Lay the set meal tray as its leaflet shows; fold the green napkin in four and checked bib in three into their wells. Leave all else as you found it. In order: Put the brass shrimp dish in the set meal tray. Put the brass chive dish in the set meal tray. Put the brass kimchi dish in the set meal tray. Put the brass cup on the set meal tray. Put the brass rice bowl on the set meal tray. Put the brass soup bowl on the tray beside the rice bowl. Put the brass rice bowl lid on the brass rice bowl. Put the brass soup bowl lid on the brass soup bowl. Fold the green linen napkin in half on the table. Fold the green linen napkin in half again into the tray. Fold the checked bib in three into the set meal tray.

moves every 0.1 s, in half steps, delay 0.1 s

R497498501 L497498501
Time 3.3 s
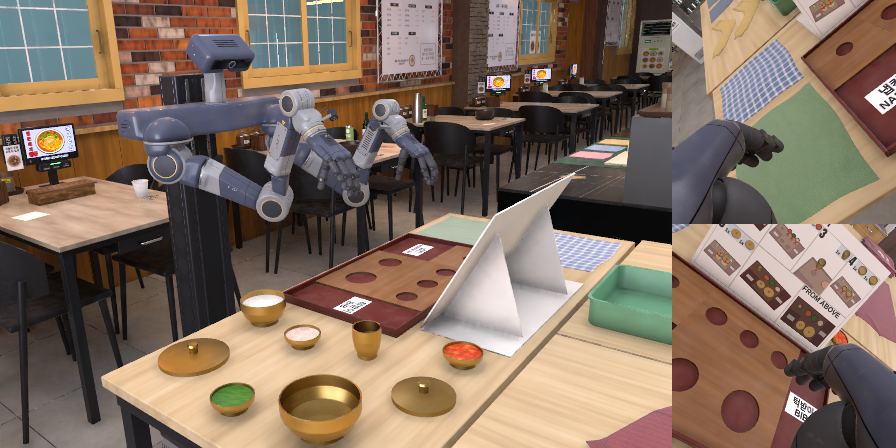C517 R496584596500600500576500435096t515488623i521606624m504606625r487607622l472604602e451600635 L554599686500600500424500565096t515512623i521394624m504394625r487393622l472396602e510616727

R497500501
hold
Re496500500 L496500498e494498499
Re493498501 Le488496501
R496500498e492496503 Le487496500
Re491498505 Le485496500
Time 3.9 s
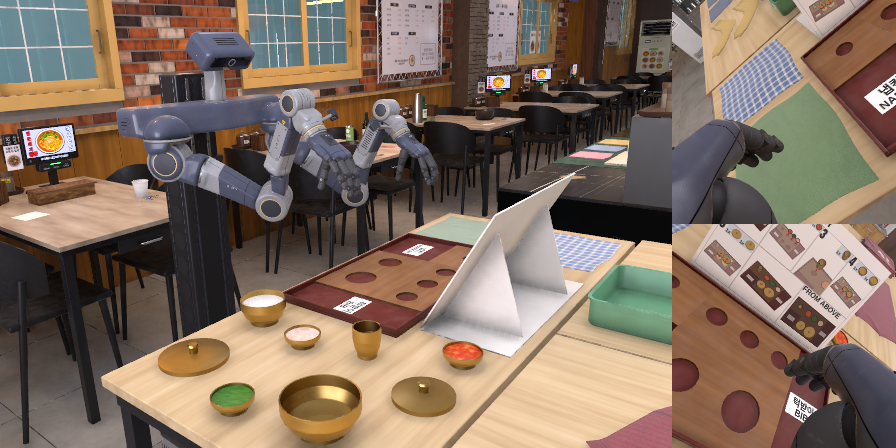C517 R496584596500600500576500435096t515488623i521606624m504606625r487607622l472604602e450600636 L554599686500600500424500565096t515512623i521394624m504394625r487393622l472396602e508615727

Re489496504 Le482494501
Re487494505 Le479492502
Re484494506 Le478490501
Re482492505 Le473488501
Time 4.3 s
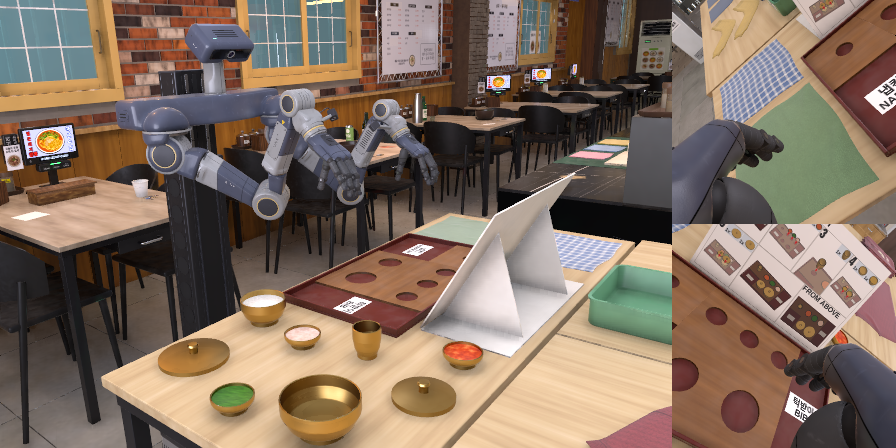C517 R496584596500600500576500435096t515488623i521606624m504606625r487607622l472604602e447598637 L554599686500600500424500565096t515512623i521394624m504394625r487393622l472396602e504613727

Re480492504 L497500501e471486500
Re480490506 Le471486500
Re480490506 Le471484500
Re478488505 Le472482498
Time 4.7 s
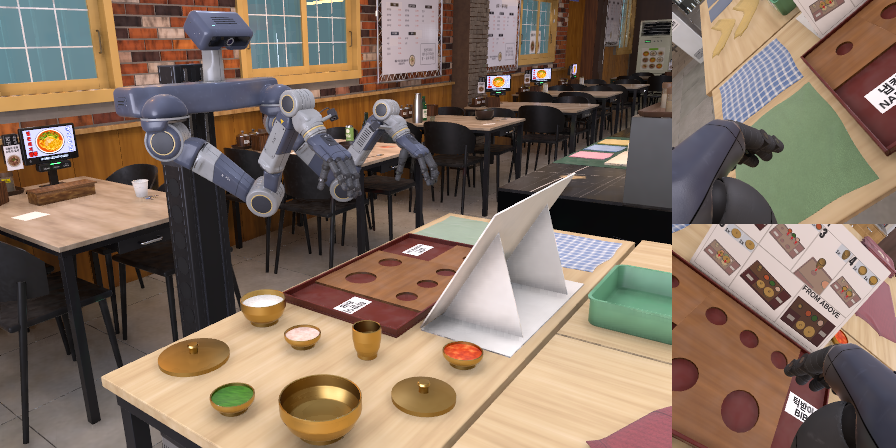C517 R496584596500600500576500435096t515488623i521606624m504606625r487607622l472604602e443596638 L554600686500600500424500565096t515512623i521394624m504394625r487393622l472396602e497610727

Re478488505 Le470482497
Re478486505 Le470480497
Re476486504 Le470478497
Re476484504 Le470478497
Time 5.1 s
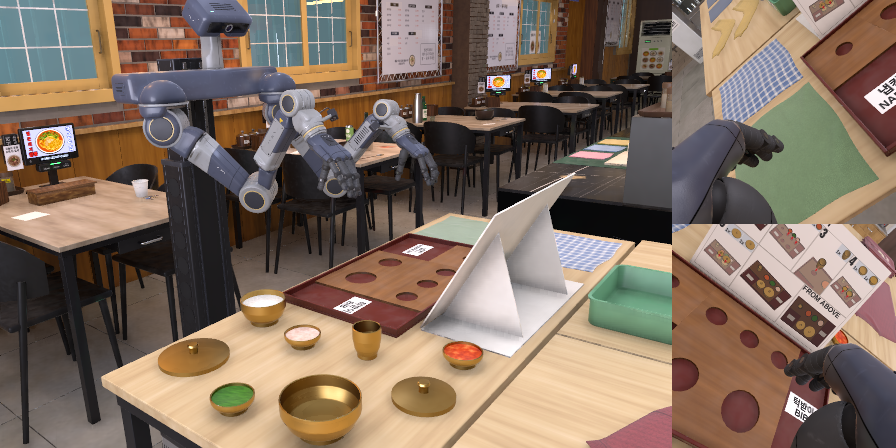C517 R496584596500600500576500435096t515488623i521606624m504606625r487607622l472604602e438593639 L554600686500600500424500565096t515512623i521394624m504394625r487393622l472396602e491605727

Re476484504 Le470476497
Re476482504 Le473476496
Re476482504 Le473474496
Re479482503 L498496499e476476495
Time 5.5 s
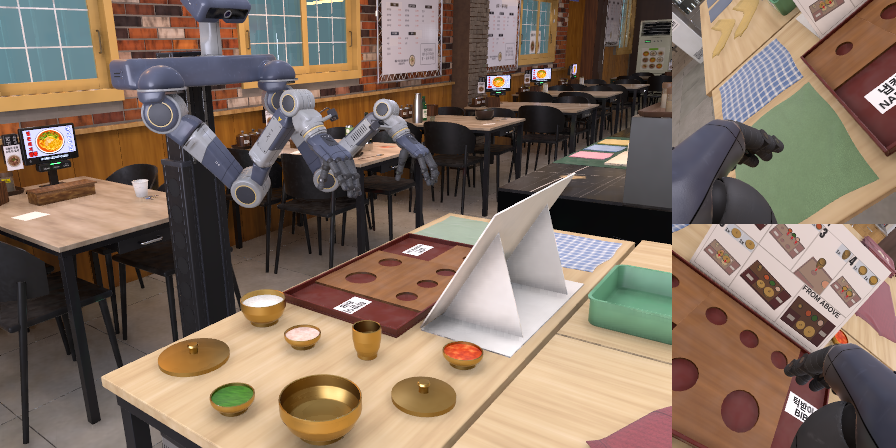C517 R496584596499600500576500435096t515488623i521606624m504606625r487607622l472604602e433589640 L554600686500600500424500565096t515512623i521394624m504394625r487393622l472396602e484600726

Re481484502 Le479478497
Re485486500 Le484482497
Re489488499 Le487486499
Re491490500 Le490488498
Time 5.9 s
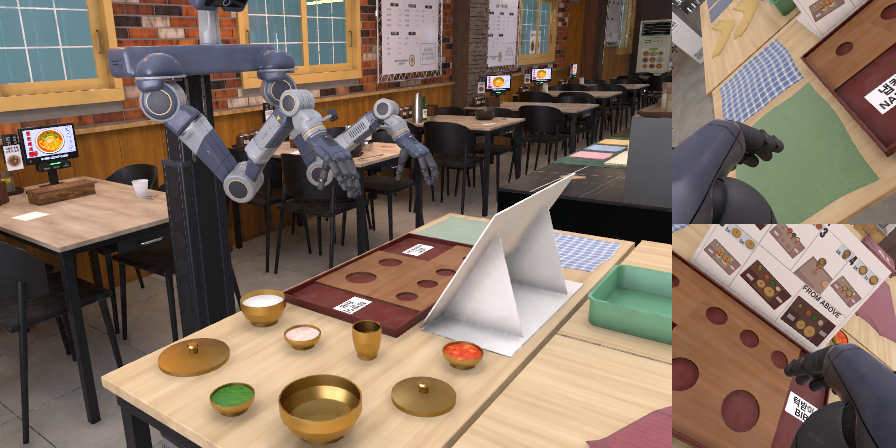C517 R496584596500600500576500435096t515488623i521606624m504606625r487607622l472604602e429586641 L554599686500600500424500565096t515512623i521394624m504394625r487393622l472396602e480596726

R497496501
Re497494501 L496496500e496494498
hold
hold
